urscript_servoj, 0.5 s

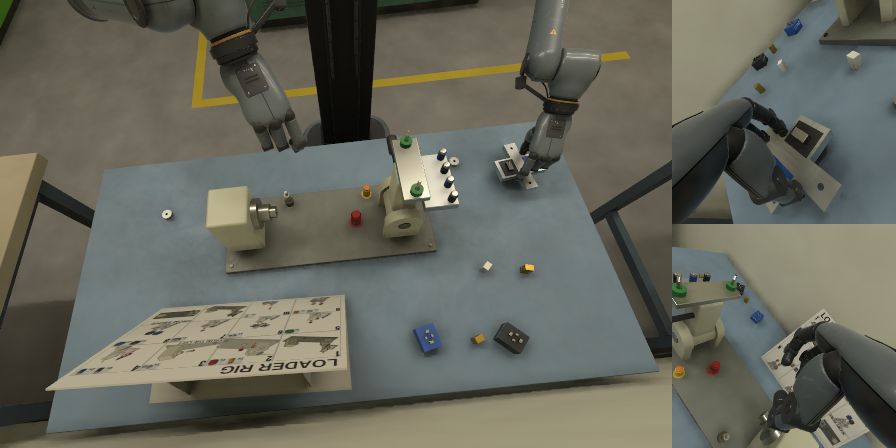R joints 39 69 -26 115 -112 73 -155, 521 -153 307, 0 0 -100, 93 37 0, 19, tips 17 22 108, 26 70 109, 6 44 75, -13 40 67. L joints -15 61 -13 111 50 -38 6, 474 387 46, 2 -1 -100, -95 30 -2, 38, tips 15 -9 124, 27 -83 125, 6 -45 64, -14 -43 57. Torso joints 683. Base. Camera 881 -76 752, -40 -1 -92, 10 99 -5
servoj([0.6847, 1.2070, -0.4499, 2.0150, -1.9536, 1.2723, -2.7052]) # right
rq_move(206) # right
set_thumb([0.017, 0.022, 0.108]) # right
set_index([0.026, 0.070, 0.109]) # right
set_middle([0.006, 0.044, 0.075]) # right
set_ring([-0.013, 0.040, 0.067]) # right
servoj([-0.2578, 1.0709, -0.2277, 1.9413, 0.8650, -0.6697, 0.1039]) # left
rq_move(153) # left
set_thumb([0.015, -0.009, 0.124]) # left
set_index([0.027, -0.083, 0.125]) # left
set_middle([0.006, -0.045, 0.064]) # left
set_ring([-0.014, -0.043, 0.057]) # left
set_torso([0.683])
set_base([0.000, 0.000, 0.0000])

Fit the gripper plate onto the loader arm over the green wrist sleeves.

servoj([0.6831, 1.2081, -0.4490, 2.0157, -1.9531, 1.2712, -2.7055]) # right
rq_move(205) # right
set_thumb([0.018, 0.021, 0.108]) # right
set_index([0.026, 0.071, 0.109]) # right
servoj([-0.2692, 1.1587, -0.1366, 2.0517, 0.9381, -0.7534, 0.1502]) # left
rq_move(193) # left
set_thumb([0.019, -0.030, 0.122]) # left
set_index([0.026, -0.063, 0.122]) # left
set_ring([-0.013, -0.043, 0.057]) # left
set_base([0.000, 0.000, 0.0003])
